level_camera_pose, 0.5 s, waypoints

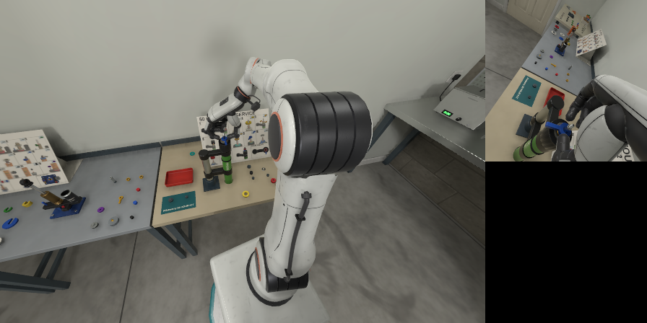R -81 455 548, 0 100 0, -100 0 -3, 15, tips 24 41 155, 24 92 157, 9 62 105, -14 57 94, -30 56 84. Base. Head -23 48. Camera 1521, 0 74 67, 100 0 0
R480614387500600500400500497015t500500500i500500500m500500500r500500500l500500500 B500500500 E500500

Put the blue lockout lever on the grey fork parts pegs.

R480614387500600501400500497005t500505500i501491500
